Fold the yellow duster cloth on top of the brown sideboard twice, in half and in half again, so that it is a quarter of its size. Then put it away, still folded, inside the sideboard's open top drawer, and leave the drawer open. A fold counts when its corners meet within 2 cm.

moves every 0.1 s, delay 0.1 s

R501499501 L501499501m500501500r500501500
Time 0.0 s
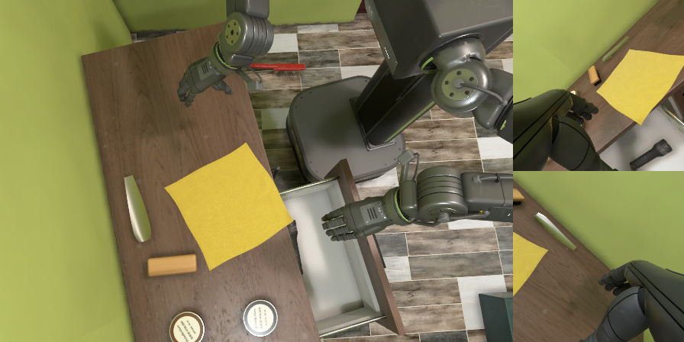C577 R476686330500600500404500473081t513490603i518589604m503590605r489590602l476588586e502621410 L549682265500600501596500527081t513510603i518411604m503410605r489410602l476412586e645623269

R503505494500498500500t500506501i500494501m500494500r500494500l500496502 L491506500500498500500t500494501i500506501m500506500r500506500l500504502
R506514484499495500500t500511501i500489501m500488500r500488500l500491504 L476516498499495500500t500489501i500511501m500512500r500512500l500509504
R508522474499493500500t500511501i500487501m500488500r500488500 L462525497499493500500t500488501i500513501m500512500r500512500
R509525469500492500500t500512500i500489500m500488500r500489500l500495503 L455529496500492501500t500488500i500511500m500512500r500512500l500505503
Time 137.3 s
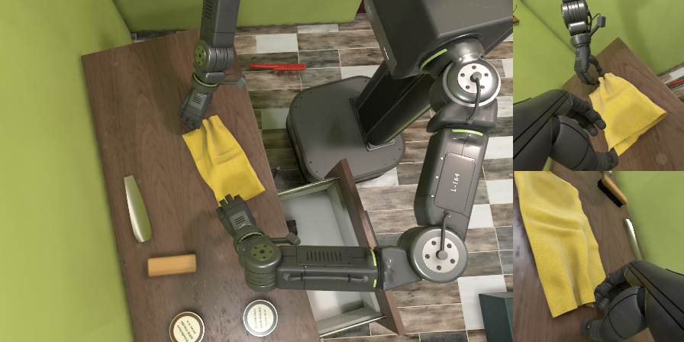C577 R466725333488599510456504410020t513523604i518555605m503555605r489556602l477558592e499631403 L494708269493599513546515413030t513482605i518439606m503439605r489439602l477437592e578661247

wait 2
R502501502
R502504503
R503505503
R502504503
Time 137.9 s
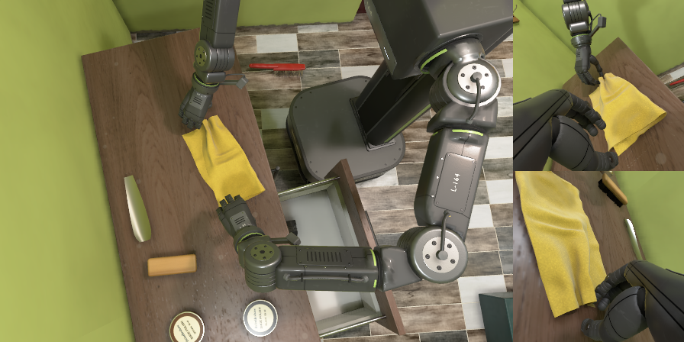C577 R466725333488599510456504410020t513523604i518555605m503555605r489556602l477558592e499632404 L494708268493599513546515413030t513482605i518439606m503439605r489439602l477437592e578661247

R501502502
R501502502
Ri500500501
hold
hold
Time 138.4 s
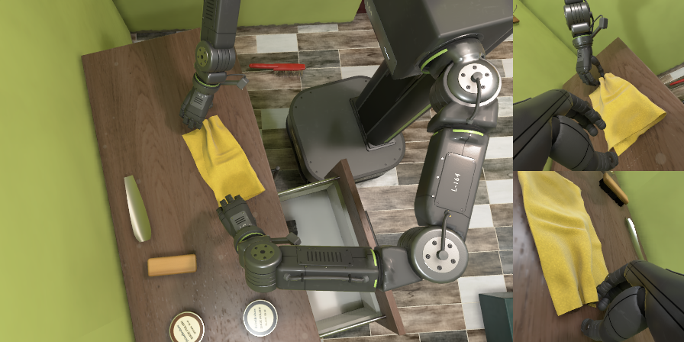C577 R466726333488599510456504410020t513523604i518555605m503555605r489556602l477558592e499633404 L494708268493599513546515413030t513482605i518439606m503439605r489439602l477437592e578661247

hold
R500502502
R497502501
R493501500
R490501498
R487500496i500503500
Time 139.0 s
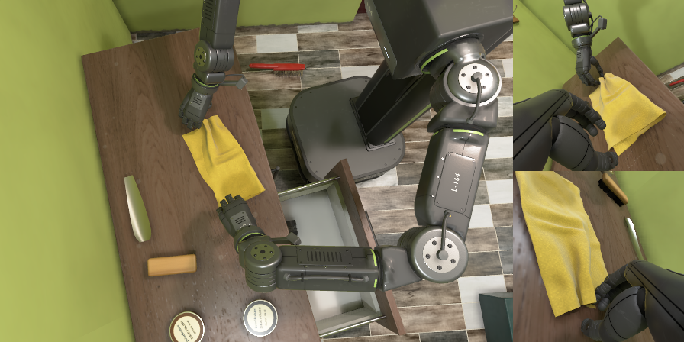C577 R466726333488599510456504410019t513523604i518554605m503555605r489556602l477558592e499633403 L494708268493599513546515413030t513482605i518439606m503439605r489439602l477437592e578661247

R487500495
R488500496i500504501
hold
hold
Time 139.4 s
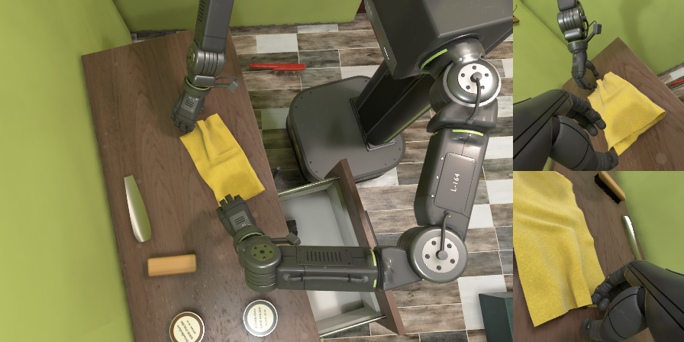C577 R461726331489599510456504410019t513523604i518554605m503555605r489556602l477558592e499635402 L494708268493599513546515413030t513482605i518439606m503439605r489439602l477437592e578661247

Ri500503501
hold
Ri500503500
R499501500
R496500498
R492500496
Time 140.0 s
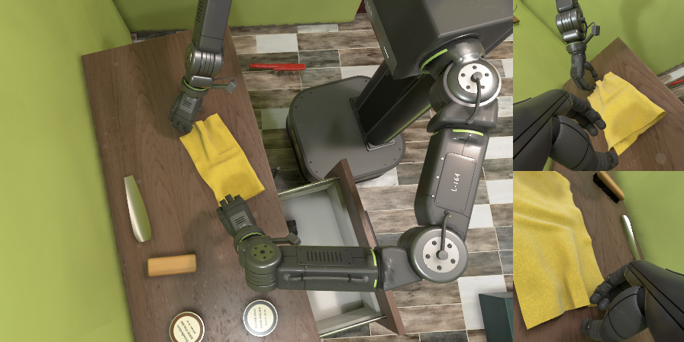C577 R460726330488599510456504410020t513523604i517556605m503555605r489556602l477558592e498636401 L494708268493599513546515413030t513482605i518439606m503439605r489439602l477437592e578661247

R489500495
R487500493
R487500492
R489500493
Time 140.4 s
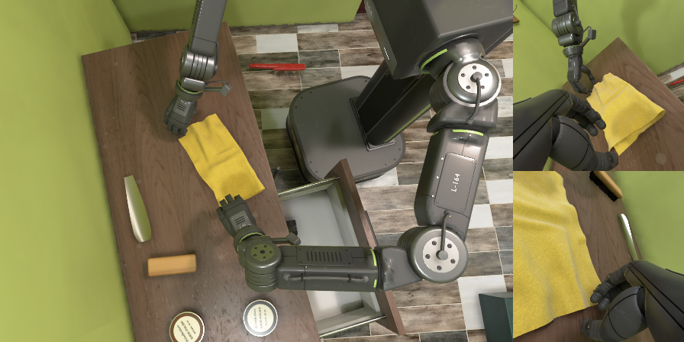C577 R456726328489599510456504410020t513523604i517556605m503555605r489556602l477558592e497642401 L494708268493599513546515413030t513482605i518439606m503439605r489439602l477437592e578661247

Ri501502501
hold
hold
Ri500502501
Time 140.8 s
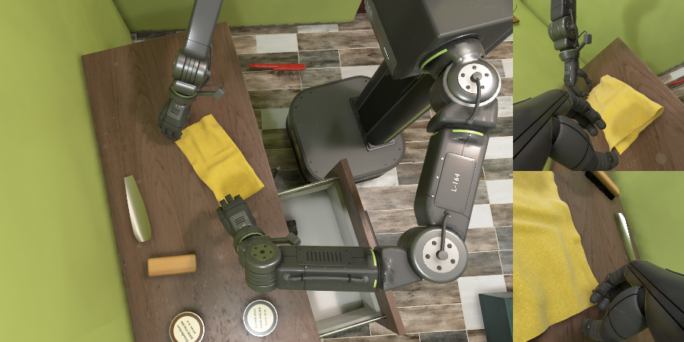C577 R453726326489599510456504410020t513523604i518556605m503555605r489556602l477558592e497644401 L494708268493599513546515413030t513482605i518439606m503439605r489439602l477437592e578661247

hold
R502501502
R504501503
R506501506
R509501507
R511501508
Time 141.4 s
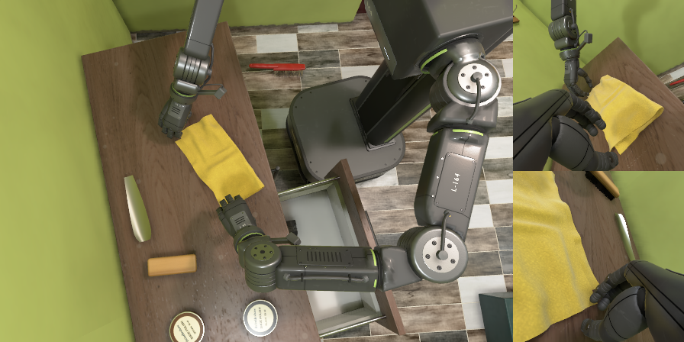C577 R454726327488599510456504410021t513523604i518557606m503555605r489556602l477558592e497642401 L494708268493599513546515413030t513482605i518439606m503439605r489439602l477437592e578661247

R511501508i500499499
R508501507
R505501505i500498499
hold
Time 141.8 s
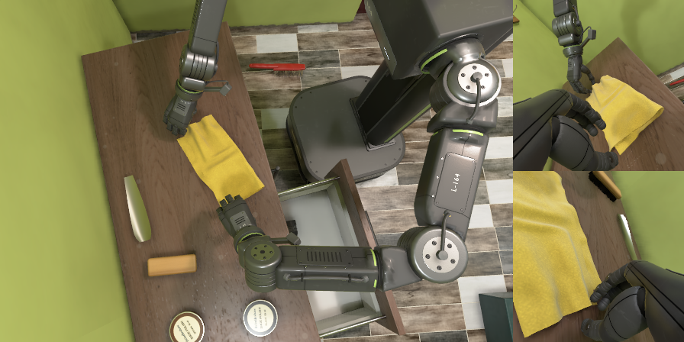C577 R457726329488599510456504410020t513523604i518557605m503555605r489556602l477558592e498639402 L494708268493599513546515413030t513482605i518439606m503439605r489439602l477437592e578661247

hold
Ri500499500
hold
R503500502
R506500504
R507499505i500499501e499499505
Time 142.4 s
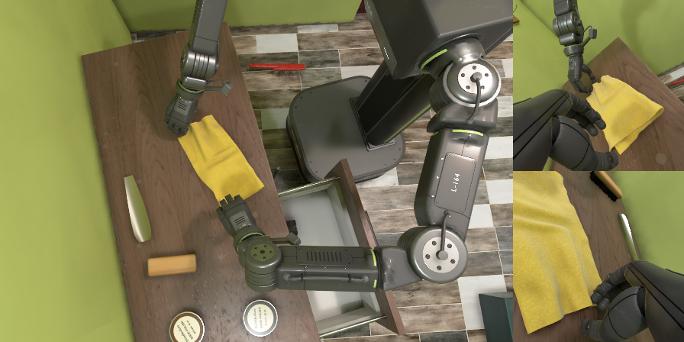C577 R457726329488599510456504410020t513523604i518556605m503555605r489556602l477558592e498638402 L494708268493599513546515413030t513482605i518439606m503439605r489439602l477437592e578661247

R505496504e498501507
R502492503e497503509
R500488502e497503509
R500487502497500500500t500495500i500505499m500505500r500505500l500505500e496504515
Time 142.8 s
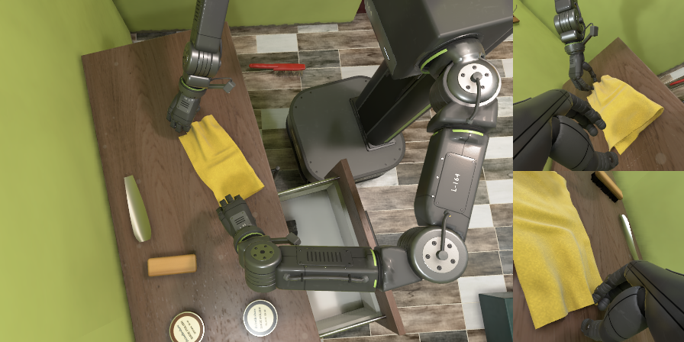C577 R459725330488599510456504410019t513523604i518555606m503555605r489556602l477558592e497638404 L494708268493599513546515413030t513482605i518439606m503439605r489439602l477437592e578661247

R501490503491500501500t500492500i500508499m500508500r500508500l500507500e494507521
R501494503484499501500e492514530
R502497503480499501500i500504500r500503500e490527537
R502497504479498500500
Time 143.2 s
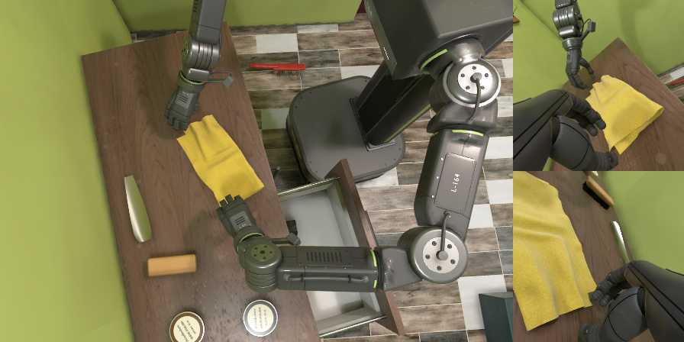C577 R458721330487599501456496410033t513517604i518562605m503562605r489563602l477564592e496639411 L494708268493599513546515413030t513482605i518439606m503439605r489439602l477437592e579661247

R502498504478498501500l500501500
R502498504478496502500
R503500503479495505500
R502500504482492506500
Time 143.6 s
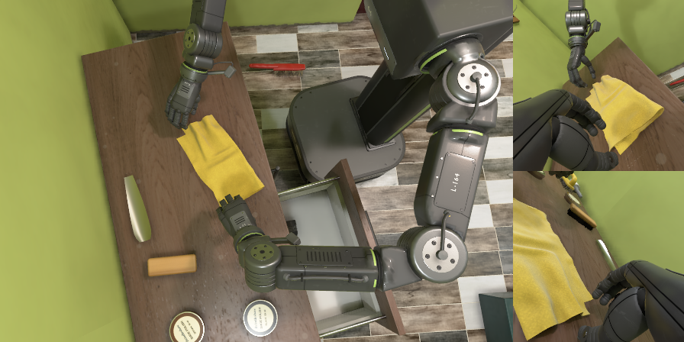C577 R459720330486595472460469414035t513515604i518563605m503563605r489563602l477565592e494658430 L494708268493599513546515413030t513482605i518439606m503439605r489439602l477437592e579661247

R501501503486488505500
R500502502490483503500
R500502500494481501500
R500502501497480501500
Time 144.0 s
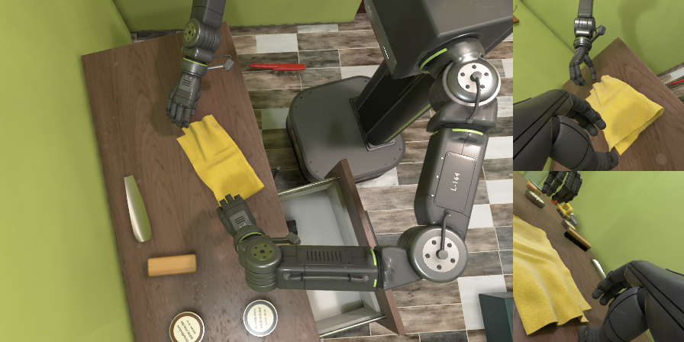C577 R459721330487589455476453415035t513515604i518563605m503563605r489563602l477565592e494660431 L494708269493599513546515413030t513482605i518439606m503439605r489439602l477437592e579661247

R500501501499479500500
R500502502500479500500
R500502501500480500500
R501502501500483500500
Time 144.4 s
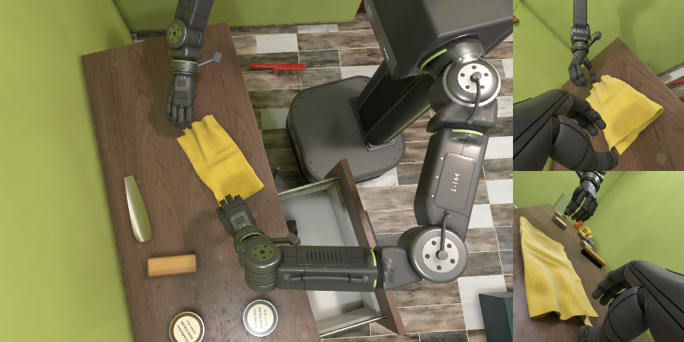C577 R459721330497588452496452412035t513515604i518563605m503563605r489563602l477565592e493654424 L494708268493599513546515413030t513482605i518439606m503439605r489439602l477437592e579661247

R501501501
hold
hold
hold
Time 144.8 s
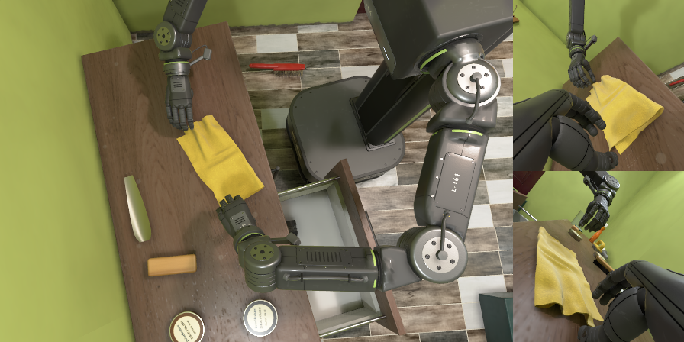C577 R459722330505588452509452413035t513515604i518563605m503563605r489563602l477565592e493654418 L494708268493599513546515413030t513482605i518439606m503439605r489439602l477437592e579661247

hold
hold
R502499500
hold
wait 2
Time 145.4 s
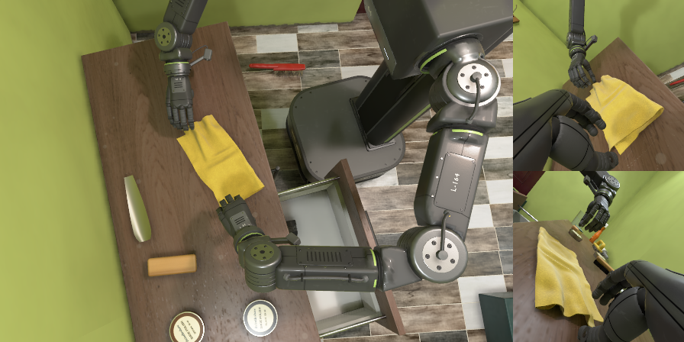C577 R460722330505588452509452413035t513515604i518563605m503563605r489563602l477565592e493654418 L494708268493599513546515413030t513482605i518439606m503439605r489439602l477437592e579661247

R501501496
R501504491500499500500
R502504487
R503502488
R504500489
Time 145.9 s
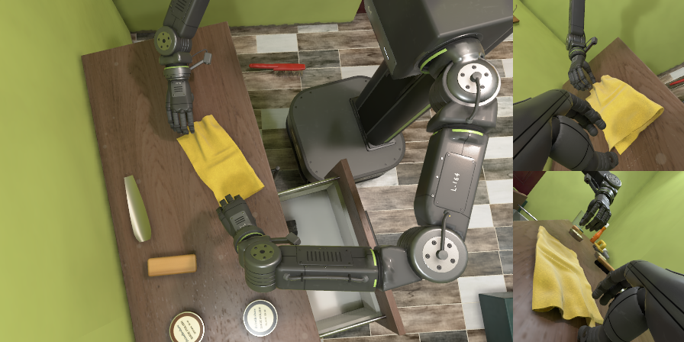C577 R460723326505588452509452413035t513515604i518563605m503563605r489563602l477565592e494656414 L494708268493599513546515413030t513482605i518439606m503439605r489439602l477437592e579661247

R503499490
R502499490
R499499491
R496499493
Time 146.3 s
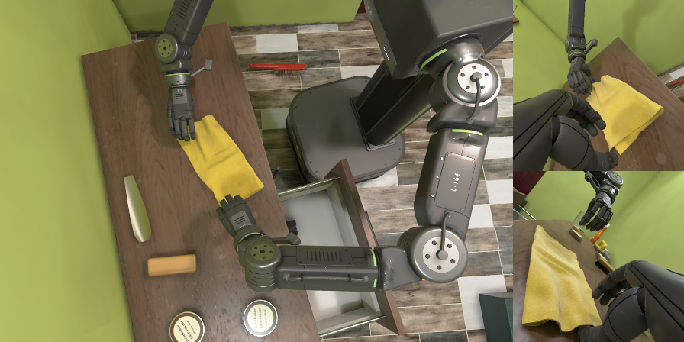C577 R461723322505588452509452413035t513515604i518563605m503563605r489563602l477565592e494657410 L494708268493599513546515413030t513482605i518439606m503439605r489439602l477437592e579661247

R495499496
R496499498
hold
hold
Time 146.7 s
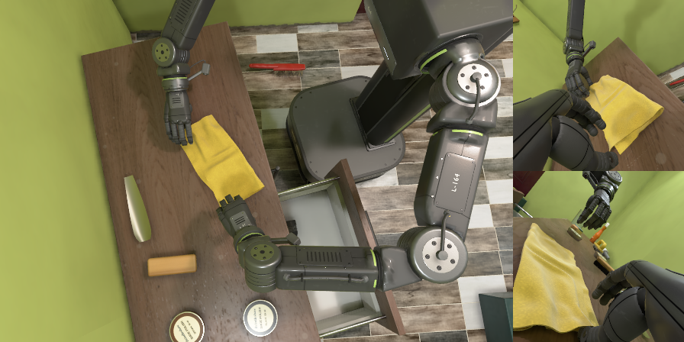C577 R459723320505588452509452413035t513515604i518563605m503563605r489563602l477565592e494658408 L494708268493599513546515413030t513482605i518439606m503439605r489439602l477437592e579661247

hold
R499499500
R496499498
R494499497500501500500
R494499496
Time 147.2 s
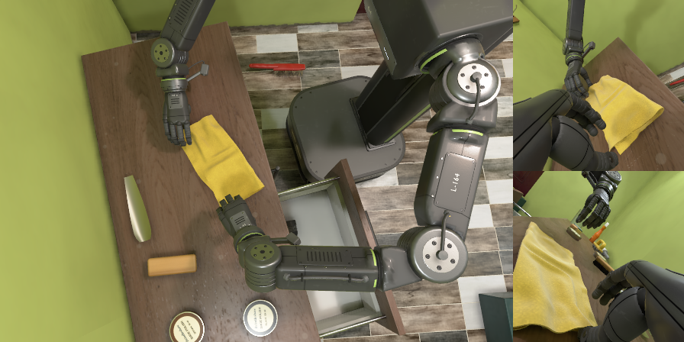C577 R458723320505588452509452413035t513515604i518563605m503563605r489563602l477565592e495659407 L494708268493599513546515413030t513482605i518439606m503439605r489439602l477437592e579661247

R494499496
R495500497
R497500499
hold
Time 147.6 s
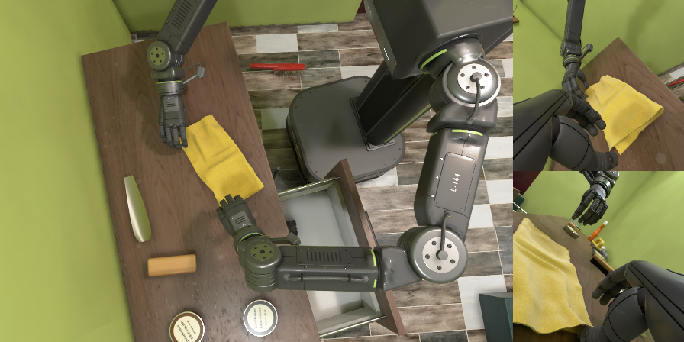C577 R455723318505588452509452413035t513515604i518563605m503563605r489563602l477565592e496661403 L494708268493599513546515413030t513482605i518439606m503439605r489439602l477437592e579661247

hold
R501499501
hold
Rt500502500i500498500m500497500r500497500l500497500
R501499501t500503500i500499500m500499500r500495500l500494500
Rt500508499i500496500m500498500r500495500
R501500501t501513498i500494499m500497499r500496500l500496500
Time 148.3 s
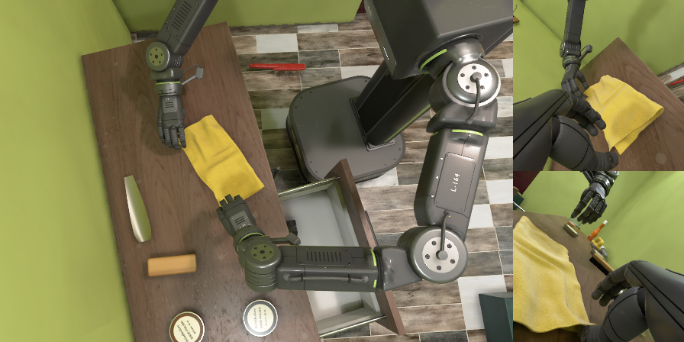C577 R455723318505588452509452413030t513519604i518561605m503562605r489559602l477560592e496661403 L494708268493599513546515413030t513482605i518439606m503439605r489439602l477437592e579661247

Rt500500501i500499500m500498500r500499500l500499500
Rt500498501i500499500r500497500l500498500
Rt500503499i500497500m500498500r500496500l500497500
Rt499500500i500501500m500501500r500499500l501500500
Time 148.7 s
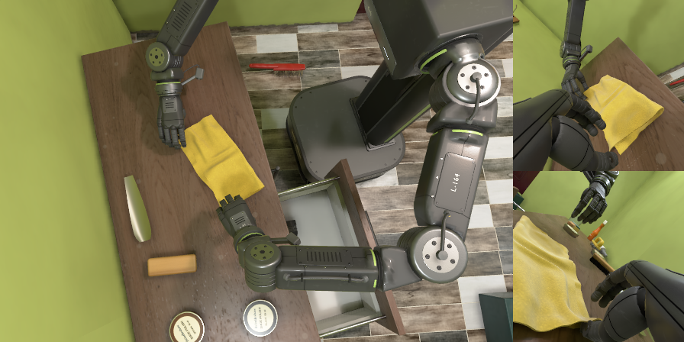C577 R455724317505588452509452413025t513522604i518558605m503560605r489556602l476558592e496661403 L494708268493599513546515413030t513482605i518439606m503439605r489439602l477437592e579661247

R501499502t500505499i500499500m500499500r500499500l500498500
R501499503t500499501m500498501r500501500l501500500
R501500504t500502501i500497501m500496501r500497500l500497500
R500500504i500497501m500495500
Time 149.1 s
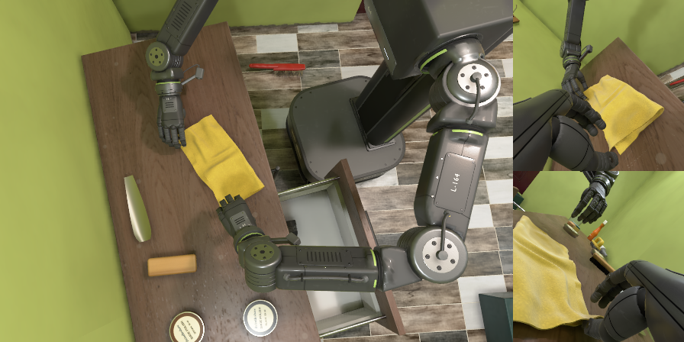C577 R455724318505588452509452413020t513525604i517557605m503558606r489555602l477557592e496661403 L494708268493599513546515413030t513482605i518439606m503439605r489439602l477437592e579661247

R501500505t500504500i500495500m500494499r500495500l500495500
R501500505t500505500i500493500m500494500r500495500l500495500
R501500505t500505500i500494500m500495500r500495500l500495500
R500501505t500505500i500494500m500495500r500495500l500495500
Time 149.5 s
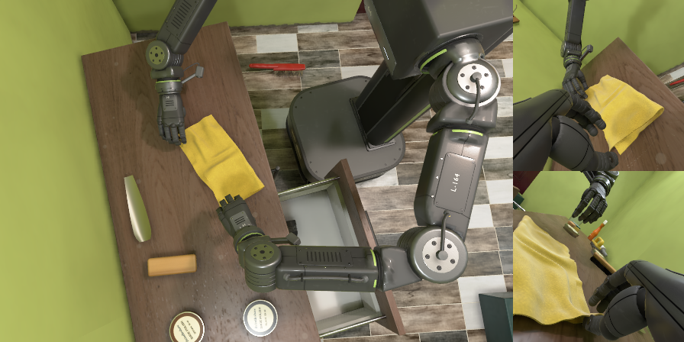C577 R455724319505588452509452413008t513529605i518550606m503550606r489549602l477551592e495661404 L494708268493599513546515413030t513482605i518439606m503439605r489439602l477437592e579661247

Rt500505500i500493500m500494500r500495500l500495500
R501500503t500505500i500493500m500495500r500495500l500495500
Rt500505500i500493498m500495500r500495500l500495500
R501499502t500506500i500493498m500494500r500495500l500495500
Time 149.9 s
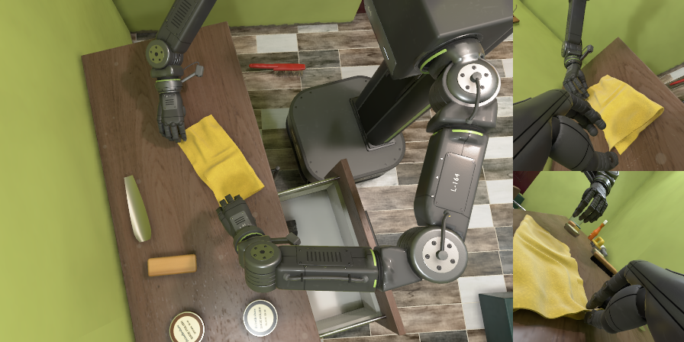C577 R455725320505588452509452413000t513532605i518544606m503545606r489543602l477544592e495661405 L494708268493599513546515413030t513482605i518439606m503439605r489439602l477437592e579661247

Rt500508499m500494499r500496500l500495500
Rt500508498i499497499m500498499
Rt501516495i499492497m500495498
Rt502522493i498489496m501494497
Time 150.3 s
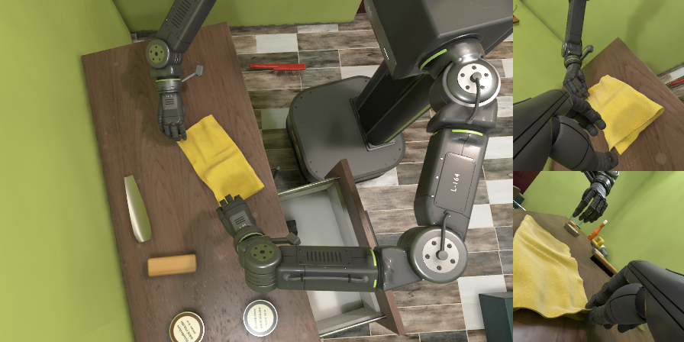C577 R455725320505588452509452413000t512533606i518543606m503542606r489539602l476540592e495661405 L494708268493599513546515413030t513482605i518439606m503439605r489439602l477437592e579661247

Rt503523492i499489495m501493497
hold
hold
hold
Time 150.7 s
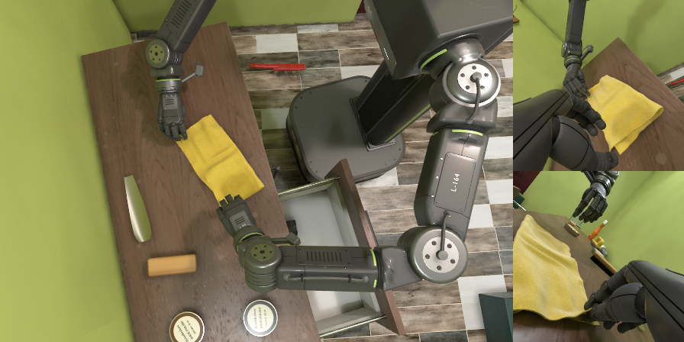C577 R455725320505588452509452413000t512537605i521542605m503541606r489539602l476539592e495661405 L494708268493599513546515413030t513482605i518439606m503439605r489439602l477437592e579661247

Ri496490496 L493506503505498503500m500501500
L485513505511497506500t500503500i500497500m500498500r500498500l500498500
L480522507515496508500
Ri497489495 L480526508515496509500
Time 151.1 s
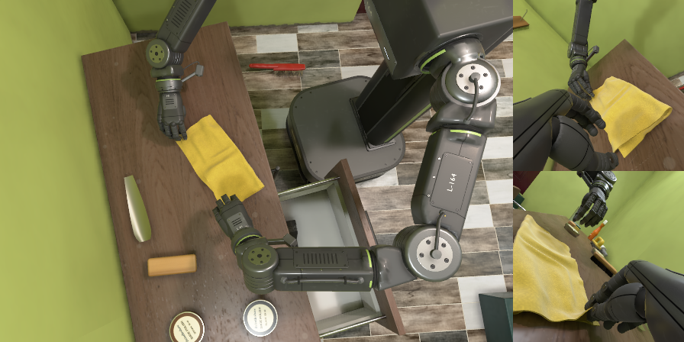C577 R455725320505588452509452413000t511537605i519542606m503541606r489539602l476539592e495661405 L489712270487596523547527416034t513483605i518437606m503438605r489437602l477436592e576665248

L485526509512497508500
Ri499488495 L489523509509498506500
L493519508506499504500
L496516506504499503500
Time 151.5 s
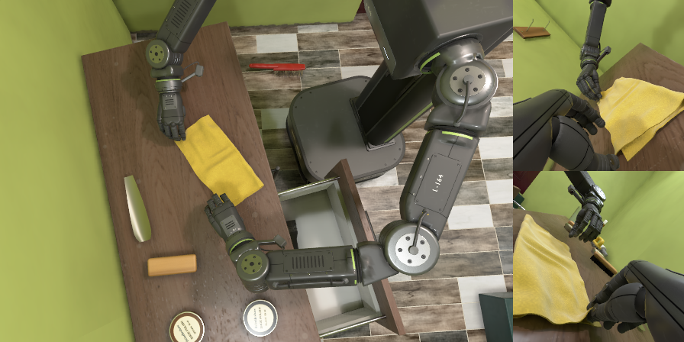C577 R455725320505588452509452413000t511537605i517543606m503541606r489539602l476539592e495661405 L484719273480592534547540421035t513484605i518437606m503437605r489437602l477435592e573671250

L498511505
L500505503501500501500
Rt502520492 L501500502
hold
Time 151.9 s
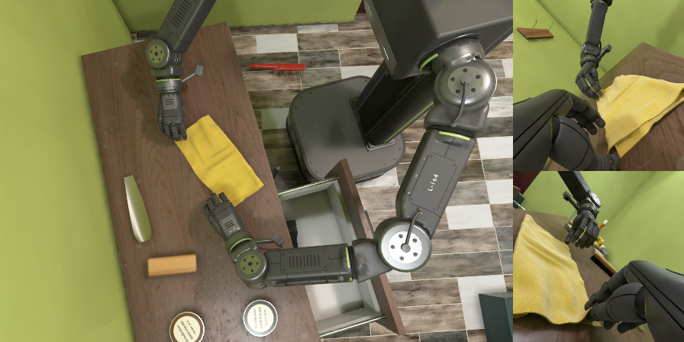C577 R455725320505588452509452413000t512537605i519543606m503541606r489539602l476539592e495661405 L483723274478590537546543423035t513484605i518437606m503437605r489437602l477435592e572675251

hold
L500497499493499499500
L500495497487499497500
L499494496482499496500
L499496496481499495500
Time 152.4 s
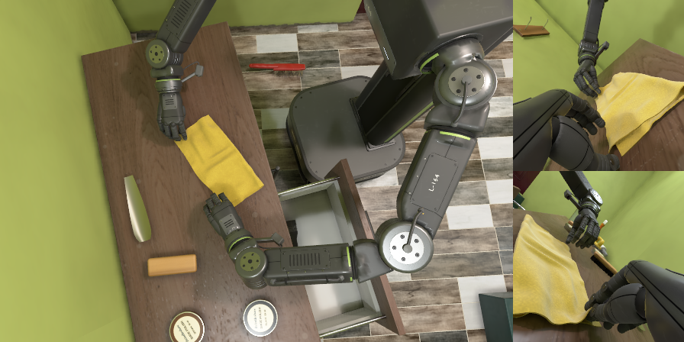C577 R455725320505588452509452413000t512537605i519543606m503541606r489539602l476539592e495661405 L483722273479594528548535419035t513484605i518436606m503437605r489437602l477435592e572671250

L499498497480499495500
L499499497481498495500
L499500497481498496500
L499501498482499496500
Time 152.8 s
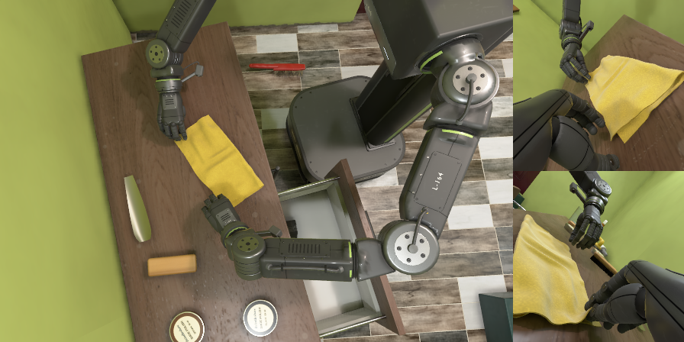C577 R455725320505588452509452413000t512537605i519543606m503541606r489539602l476539592e495661405 L483723270485599505551512415035t513484605i518436606m503437605r489437602l477435592e571666250

L500502499487500497500
L500504500
L501505500
L501504501
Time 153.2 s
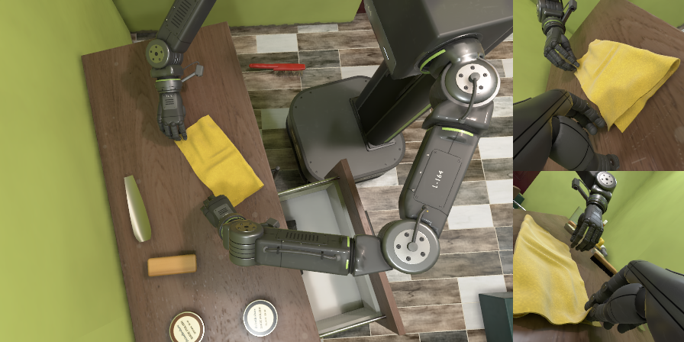C577 R455725320505588452509452413000t512537605i519543606m503541606r489539602l476539592e495661405 L482724269489599491551498414035t513484605i518436606m503437605r489437602l477435592e570665250

L501502501
hold
hold
hold
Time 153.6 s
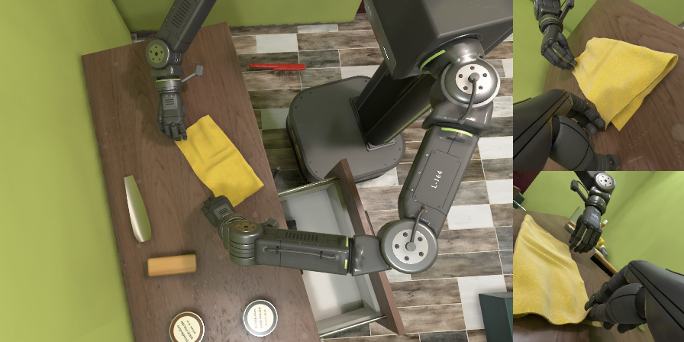C577 R455725320505588452509452413000t512537605i519543606m503541606r489539602l476539592e495661405 L482725269488599491551498414035t513484605i518436606m503437605r489437602l477435592e570665250

L502500502
L503501502
L502502502
L502501502
L502500503
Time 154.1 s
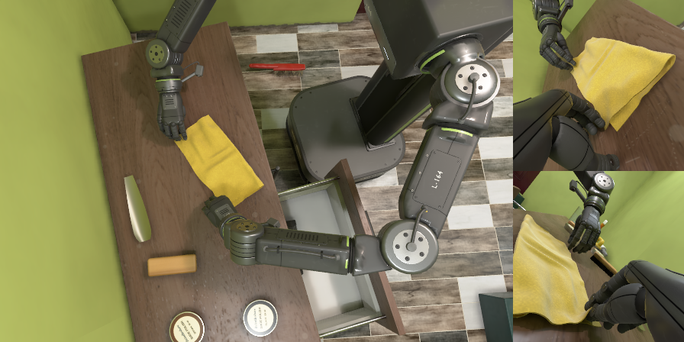C577 R455725320505588452509452413000t512537605i519543606m503541606r489539602l476539592e495661405 L483726269489599491551498414035t513484605i518436606m503437605r489437602l477435592e570665250

L504499503
L506499504
L507499504
L506499504
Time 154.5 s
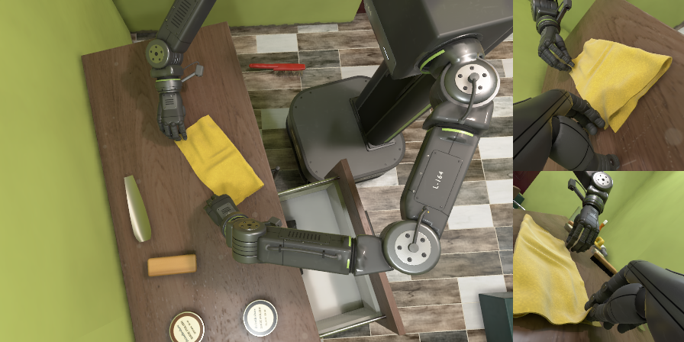C577 R455725320505588452509452413000t512537605i519543606m503541606r489539602l476539592e495661405 L485726270488599491551498414035t513484605i518436606m503437605r489437602l477435592e572665250

hold
hold
hold
L501497500503500501500
L501494500506500502500
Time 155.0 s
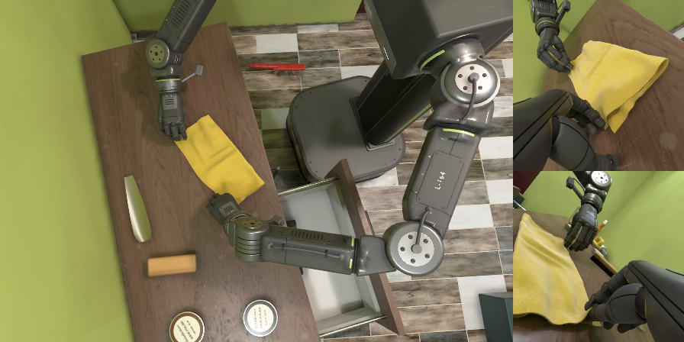C577 R455725320505588452509452413000t512537605i519543606m503541606r489539602l476539592e495661405 L485726271488599491551498414035t513484605i518436606m503437605r489437602l477435592e572665249

L502493500511500503500
L502493501515501504500
L503494503517501504500
L504495504517501505500
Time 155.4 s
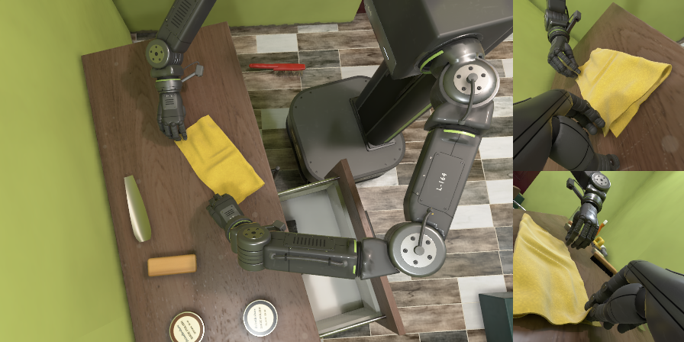C577 R455725320505588452509452413000t512537605i519543606m503541606r489539602l476539592e495661405 L486724271485599505551512415035t513484605i518436606m503437605r489437602l477435592e574668249

L504497506517501505500
L505499507517501505500
L505500508517501504500
L505501507515501503500
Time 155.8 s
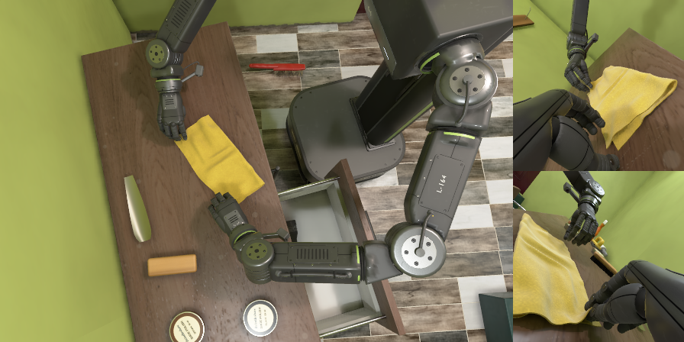C577 R455725320505588452509452413000t512537605i519543606m503541606r489539602l476539592e495661405 L487723273479594526548533419035t513484605i518436606m503437605r489437602l477435592e576673249

L504500505510500502500
L502500503
hold
hold
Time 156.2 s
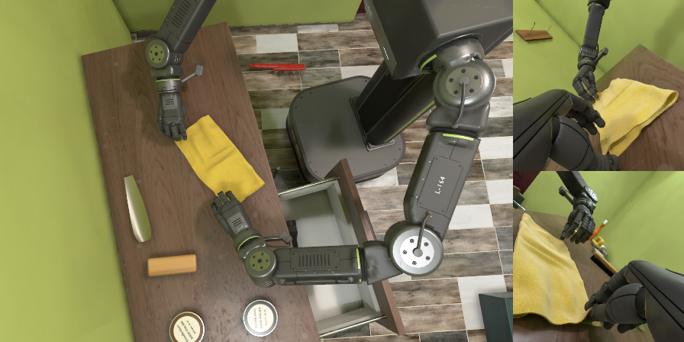C577 R455725320505588452509452413000t512537605i519543606m503541606r489539602l476539592e495661405 L488723275477590537547543423035t513484605i518436606m503437605r489437602l477435592e577675250

L498500507495501497500e493494501
L496501511489501493500e487488501
L494502514485501491500
L494503513484501491500
